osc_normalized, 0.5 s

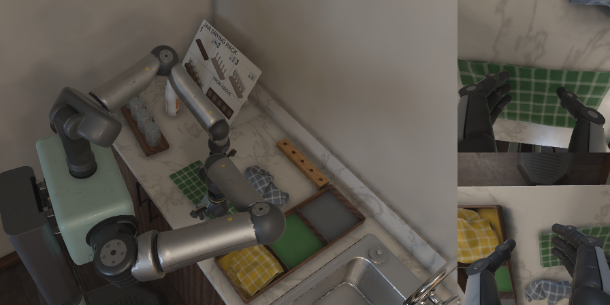R 414 -55 1009, 0 1 -100, -24 97 1, 61, tips 0 -40 145, 23 38 147, 0 39 147, -23 38 147. L 507 136 939, -1 2 -100, 24 -97 -2, 77, tips 0 49 145, 23 -47 147, 0 -47 147, -23 -46 147. Base. Camera 22 -751 2320, 33 55 -76, 90 -44 8

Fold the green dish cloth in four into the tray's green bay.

[0.000, 0.000, 0.000, 0.000, 0.000, 0.000, 0.03, 0.000, 0.000, 0.000, 0.000, 0.000, 0.000, 0.000, 0.000, 0.000, 0.000, 0.000, 0.000, 0.001, -0.002, -0.103, 0.000, 0.000, 0.000, -0.24, 0.000, 0.000, 0.000, 0.000, 0.000, 0.000, 0.000, 0.000, 0.000, 0.000, 0.000, 0.000, 0.000, 0.000, 0.000]
